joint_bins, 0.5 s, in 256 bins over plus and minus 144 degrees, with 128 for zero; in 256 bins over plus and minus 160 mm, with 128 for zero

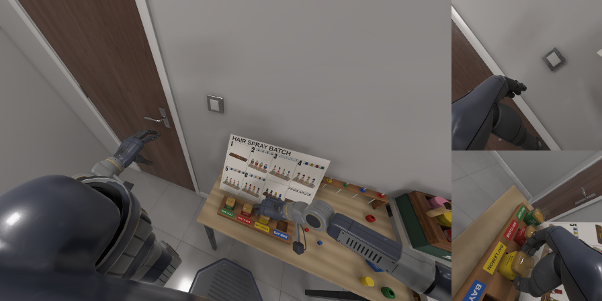R joints 49 63 -118 101 70 -33 -39, 379 -37 76, 20 3 -98, -2 100 3, 45, tips 14 17 124, 24 77 126, 6 77 125, -10 43 56, -22 42 51. L joints 92 6 -15 114 78 -81 -58, 365 452 293, 71 1 -71, -71 -1 -71, 96, tips 15 12 123, 21 -106 124, 4 -106 125, -13 -107 122, -28 -104 102. Torso joints 731. Base. Camera 105 31 731, 62 26 -74, 39 -92 0

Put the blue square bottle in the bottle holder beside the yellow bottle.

137 135 132 136 136 123 128 186 128 120 128 128 136 128 128 136 128 128 125 134 128 126 134 128 128 128 128 128 128 128 255 128 128 128 128 128 128 128 128 128 128 128 128 128 128 128 128 128 128 128
